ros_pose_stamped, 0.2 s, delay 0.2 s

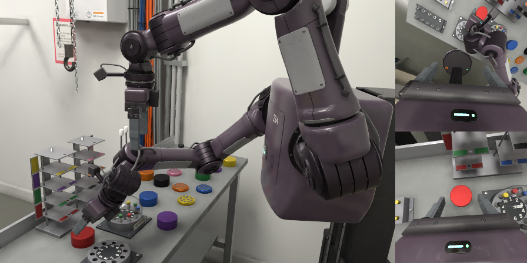R 603 -124 872, 56 -25 -79, -40 -92 0, 80. L 442 -31 1171, 0 0 -100, 0 -100 0, 110. Base. Camera 312 738 1424, -1 -96 -29, -100 -1 6
right_pose: {position: {x: 0.6033, y: -0.1240, z: 0.8716}, orientation: {x: 0.925, y: -0.195, z: 0.318, w: 0.067}}
right_gripper: {position: 0.0800}
left_pose: {position: {x: 0.4423, y: -0.0308, z: 1.1714}, orientation: {x: -1.000, y: 0.000, z: 0.001, w: 0.001}}
left_gripper: {position: 0.1100}
base: {forward: 0.0000, left: 0.0000, turn_left: 0.000}

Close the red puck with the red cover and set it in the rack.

right_pose: {position: {x: 0.6053, y: -0.1241, z: 0.8651}, orientation: {x: 0.925, y: -0.197, z: 0.318, w: 0.068}}
left_pose: {position: {x: 0.4427, y: -0.0302, z: 1.1711}, orientation: {x: -1.000, y: 0.000, z: 0.001, w: 0.001}}
